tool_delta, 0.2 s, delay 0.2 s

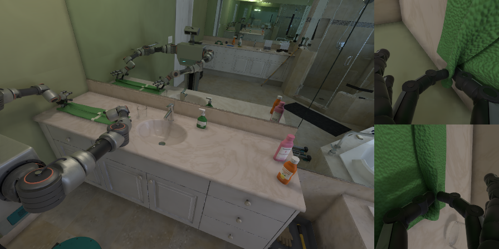R -483 754 1139, -15 57 80, 12 -80 59, 0, tips 0 -11 143, 23 78 145, 0 7 143, -23 87 141. L -997 740 1317, -16 57 81, -11 80 -59, 1, tips 0 30 145, 23 -77 145, 0 12 139, -23 -78 145. Base. Camera 795, 4 57 82, 100 -7 0

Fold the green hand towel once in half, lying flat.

R500500500500500500499t500523487i500500500m500467478r500500500 L500500500500500500499t500486496i500500501m500507496r500500500 B500500500
